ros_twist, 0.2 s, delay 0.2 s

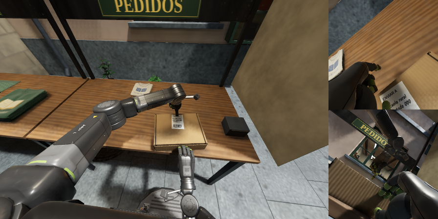R 331 -49 872, 83 10 -54, 54 5 84, 27, tips 15 26 124, 21 67 126, 4 67 126, -12 67 121, -27 71 110. L 569 -18 928, -17 -2 -98, -98 -5 17, 48, tips 16 -17 106, 22 -118 119, 6 -44 74, -10 -40 66, -22 -39 59. Base. Camera 73 9 1462, 69 8 -72, 11 -99 0

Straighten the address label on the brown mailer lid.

right_twist: {linear: {x: 0.000, y: 0.000, z: 0.000}, angular: {x: 0.00, y: 0.00, z: 0.00}}
right_gripper: {position: 0.014}
right_thumb: {thumb_x: 0.005, thumb_y: 0.037, thumb_z: -0.010}
right_index: {index_x: 0.000, index_y: -0.024, index_z: -0.005}
right_middle: {middle_x: 0.000, middle_y: -0.015, middle_z: -0.005}
right_ring: {ring_x: 0.000, ring_y: 0.000, ring_z: 0.000}
right_little: {little_x: 0.000, little_y: 0.000, little_z: 0.000}
left_twist: {linear: {x: 0.000, y: 0.000, z: 0.000}, angular: {x: 0.00, y: 0.00, z: 0.00}}
left_gripper: {position: 0.048}
left_thumb: {thumb_x: 0.000, thumb_y: 0.000, thumb_z: 0.000}
left_index: {index_x: 0.000, index_y: 0.000, index_z: 0.000}
left_middle: {middle_x: 0.000, middle_y: 0.000, middle_z: 0.000}
left_ring: {ring_x: 0.000, ring_y: 0.000, ring_z: 0.000}
left_little: {little_x: 0.000, little_y: 0.000, little_z: 0.000}
cmd_vel: {linear: {x: 0.000, y: 0.000}, angular: {z: 0.00}}
